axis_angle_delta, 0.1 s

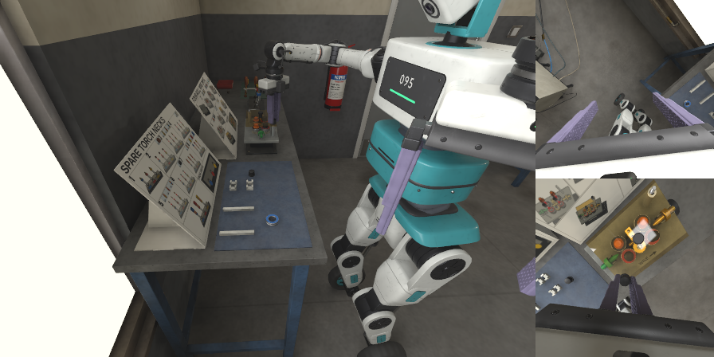R 381 -434 147, 0 0 -100, -79 -61 0, 22. L 306 378 323, 0 0 -100, 76 -65 0, 128. Base. Camera 532 523 542, -11 -80 -59, -99 13 1

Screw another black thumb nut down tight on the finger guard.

right position: 0.1 0.0 0.0; rotation: 0.00 0.00 -1.00 26.0; gripper: 1.4
left position: 0.0 0.0 0.0; rotation: 0.36 0.13 -0.92 0.1
base: 0.0 0.0 0.0
